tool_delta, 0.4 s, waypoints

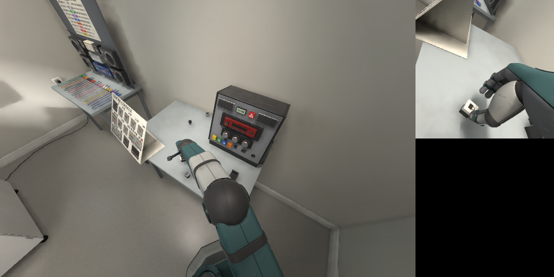R -158 708 452, -6 100 -3, -35 1 94, 38, tips 15 20 125, 21 73 126, 4 74 125. Base. Head 70 51. Camera 786, 0 78 63, 100 0 0

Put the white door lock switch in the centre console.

R499500542499500500501t500500500i500500500m499500499 B500500500
